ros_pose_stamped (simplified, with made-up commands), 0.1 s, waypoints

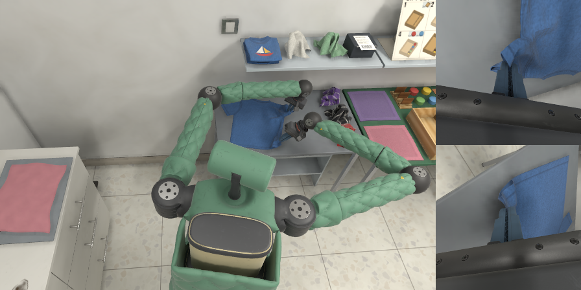R 624 -227 789, 0 57 -82, 0 82 57, 2. L 844 -269 801, 20 14 -97, 31 93 20, 4. Base. Camera -488 7 2120, 61 6 -79, 14 -99 3
right_pose: {position: {x: 0.6237, y: -0.2273, z: 0.7893}, orientation: {x: -0.001, y: -0.954, z: -0.301, w: 0.001}}
right_gripper: {position: 0.0023}
left_pose: {position: {x: 0.8443, y: -0.2694, z: 0.8013}, orientation: {x: 0.164, y: 0.979, z: 0.087, w: 0.086}}
left_gripper: {position: 0.0036}
base: {forward: 0.0000, left: 0.0000, turn_left: 0.000}

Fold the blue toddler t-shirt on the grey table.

right_pose: {position: {x: 0.6228, y: -0.2265, z: 0.7887}, orientation: {x: -0.001, y: -0.954, z: -0.300, w: 0.001}}
right_gripper: {position: 0.0017}
left_pose: {position: {x: 0.8435, y: -0.2680, z: 0.7999}, orientation: {x: 0.164, y: 0.979, z: 0.086, w: 0.086}}
left_gripper: {position: 0.0000}
